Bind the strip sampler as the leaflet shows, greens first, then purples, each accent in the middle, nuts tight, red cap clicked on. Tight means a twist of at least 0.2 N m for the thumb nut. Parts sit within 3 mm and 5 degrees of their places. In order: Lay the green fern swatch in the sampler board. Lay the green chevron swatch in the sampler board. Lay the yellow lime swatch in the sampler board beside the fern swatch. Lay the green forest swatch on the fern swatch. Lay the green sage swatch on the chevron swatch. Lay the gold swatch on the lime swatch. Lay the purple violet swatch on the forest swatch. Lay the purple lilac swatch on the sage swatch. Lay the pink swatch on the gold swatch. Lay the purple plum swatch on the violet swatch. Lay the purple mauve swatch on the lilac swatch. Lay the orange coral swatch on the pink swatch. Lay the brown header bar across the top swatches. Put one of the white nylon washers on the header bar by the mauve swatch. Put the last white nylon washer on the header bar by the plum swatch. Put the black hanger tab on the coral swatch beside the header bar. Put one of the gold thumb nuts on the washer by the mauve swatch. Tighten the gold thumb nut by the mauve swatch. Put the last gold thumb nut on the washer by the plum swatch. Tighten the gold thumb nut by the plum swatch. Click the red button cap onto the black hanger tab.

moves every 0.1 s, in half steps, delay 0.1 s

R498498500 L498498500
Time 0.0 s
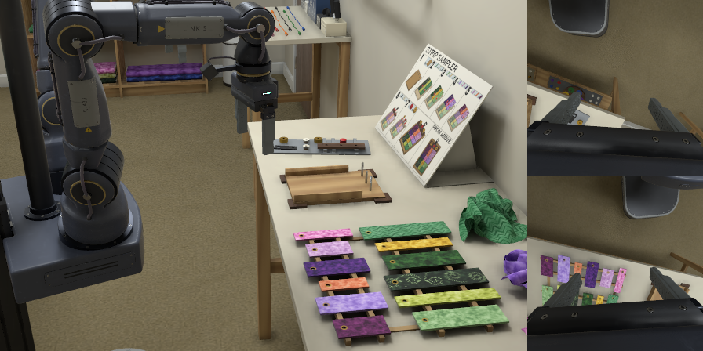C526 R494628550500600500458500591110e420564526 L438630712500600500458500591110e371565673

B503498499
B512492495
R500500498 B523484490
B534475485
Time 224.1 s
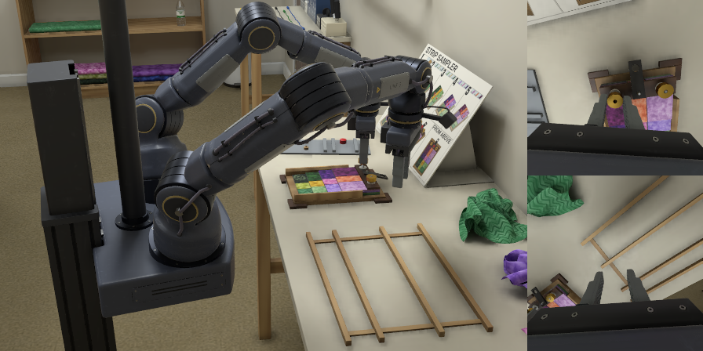C526 R570658563500600500458500409037e519589504 L564682644500600500486500401025e496589623

hold
L496498502
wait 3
L498506502
L498512500500506500500
L498510500500544500500
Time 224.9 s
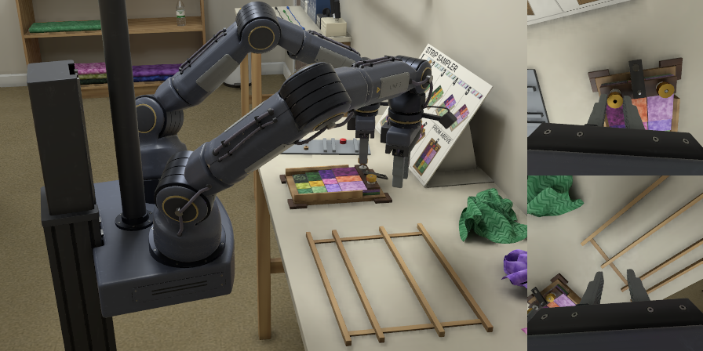C526 R570658563500600500458500409037e519589504 L564683644500600500486500401025e497589623

L496502502500584500500
L496500500500608500500
L496500500500614500500
L496500500500614500500
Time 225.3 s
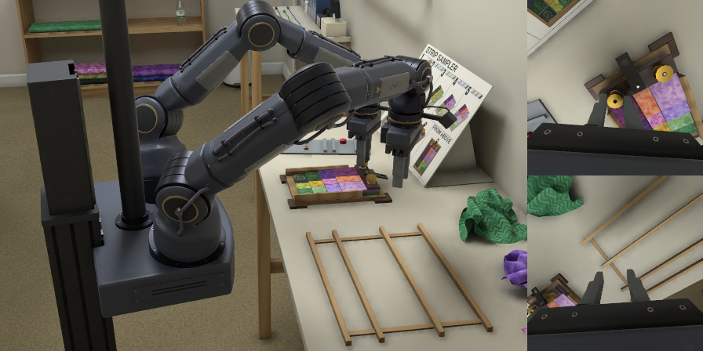C526 R570658563500600500458500409037e519589504 L564683644500600500426501433025e496588629

L496500500500612502500
L496500500500612502500
L496500500500612502500
L498500500498614500500
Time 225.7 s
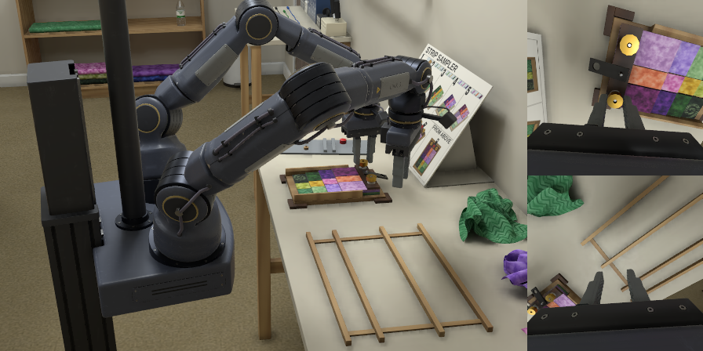C526 R570658563500600500458500409037e519589504 L564683644500600501400500496025e495587636

L498500500498612500500
L498500500500612500500
L498500500500612500500
L498500500500612500500
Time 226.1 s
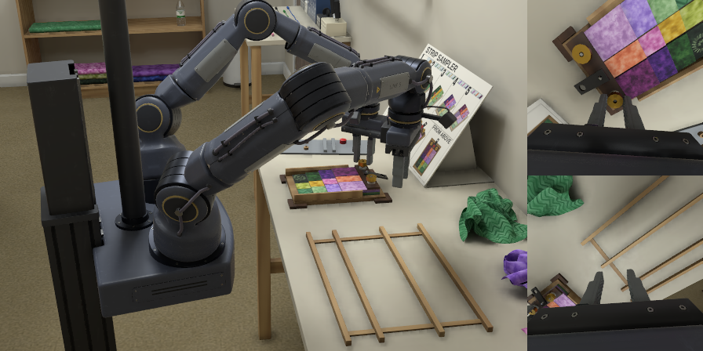C526 R570658563500600500458500409037e519589504 L564684644500600500435500576025e494588644

L498500500500612500500
L498500500500612500500
L498500500500612500500
L498500500500612500500
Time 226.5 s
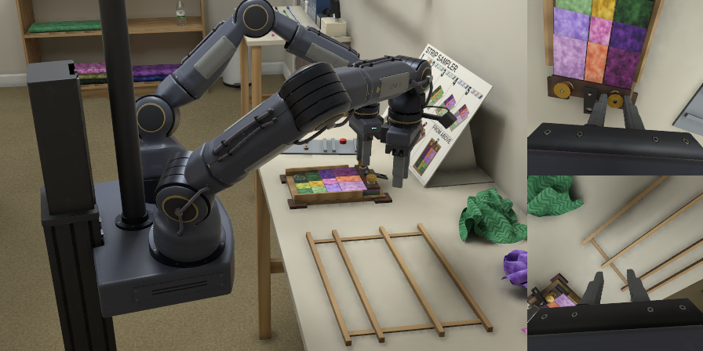C526 R570658563500600500458500409037e519589504 L564684644500600500509500600025e494589650

L498500500500612500500
L498500500500614500500
L498500500500614500500
L498500500500612500500
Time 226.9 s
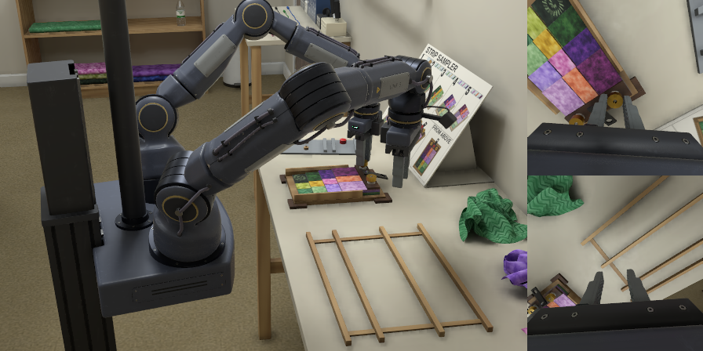C526 R570658563500600500458500409037e519589504 L564684644500600500571500571025e494591656

L498500500500612500500
L498500500500612498500
L498500500500614498500
L498500500500612500500
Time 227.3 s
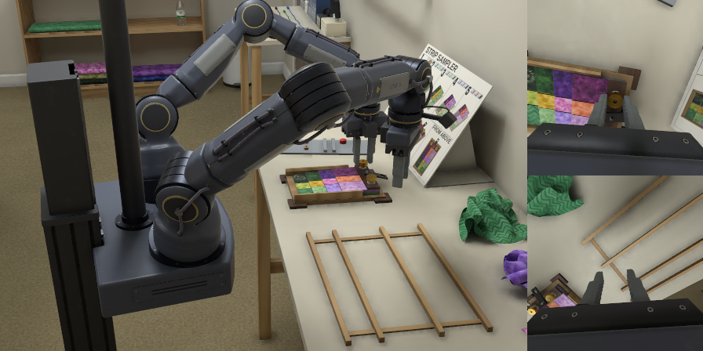C526 R570658563500600500458500409037e519589504 L564684644500600500600500500025e493594661

L498500500500614500500
L496500500500614500500
L496500500500604500500
L498500500500570500500
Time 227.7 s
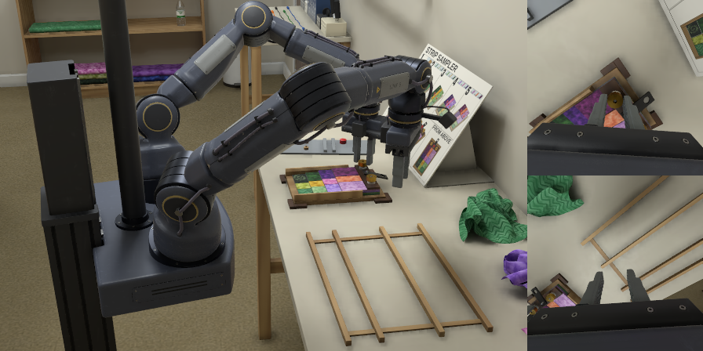C526 R570658563500600500458500409037e519589504 L564684644500600500570500428025e493597666

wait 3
L498500500500500500514
L498500500500500500507
hold
hold
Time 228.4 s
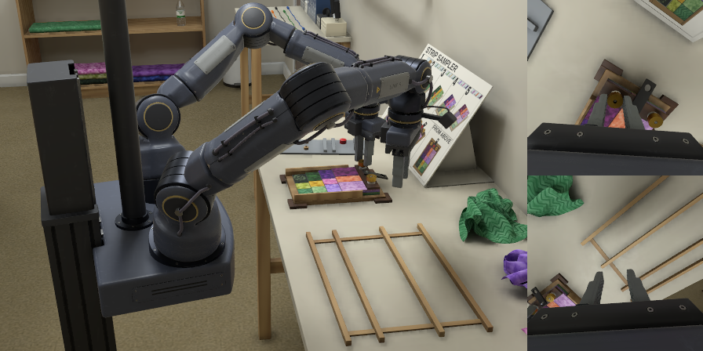C526 R570658563500600500458500409037e519589504 L564684644500600500553500415025e493598666

hold
hold
hold
hold
